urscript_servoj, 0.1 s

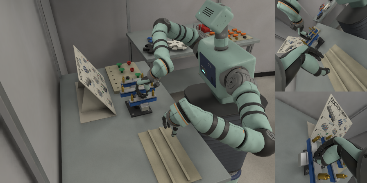R joints 134 15 -98 79 130 -110 159, 499 91 128, 0 0 -100, 80 -60 0, 18, tips 14 23 104, 18 54 106, 3 53 105. L joints 39 82 -1 99 157 -114 -15, 442 357 139, 0 0 -100, -13 99 0, 36, tips 13 -15 104, 18 -64 105, 3 -63 105. Torso joints 181. Base. Camera 656 911 750, -13 -80 -58, -98 18 -3
servoj([2.3371, 0.2705, -1.7125, 1.3857, 2.2625, -1.9223, 2.7737]) # right
rq_move(197) # right
set_thumb([0.014, 0.023, 0.104]) # right
set_index([0.018, 0.054, 0.106]) # right
set_middle([0.003, 0.053, 0.105]) # right
servoj([0.6792, 1.4358, -0.0240, 1.7364, 2.7409, -1.9925, -0.2580]) # left
rq_move(142) # left
set_thumb([0.013, -0.015, 0.104]) # left
set_index([0.018, -0.064, 0.105]) # left
set_middle([0.003, -0.063, 0.105]) # left
set_torso([0.181])
set_base([0.000, 0.000, 0.0000])

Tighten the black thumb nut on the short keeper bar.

servoj([2.3403, 0.2679, -1.7162, 1.3809, 2.2723, -1.9260, 2.7787]) # right
rq_move(243) # right
set_thumb([0.015, 0.036, 0.100]) # right
set_index([0.017, 0.043, 0.103]) # right
set_middle([0.003, 0.049, 0.103]) # right
servoj([0.6780, 1.4361, -0.0226, 1.7370, 2.7410, -1.9919, -0.2582]) # left
rq_move(141) # left
set_base([0.000, 0.000, 0.0004])
